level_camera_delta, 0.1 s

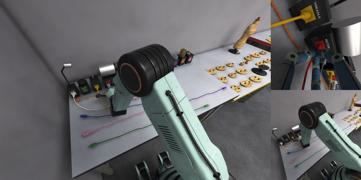R -181 547 512, -36 30 88, 63 -62 47, 1, tips 0 -9 146, 6 5 146, -7 4 147. Base. Camera 593, 0 75 67, 100 0 0

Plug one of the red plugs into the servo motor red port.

R498499505502497501499t500502502i503498500m500501500 B500500500
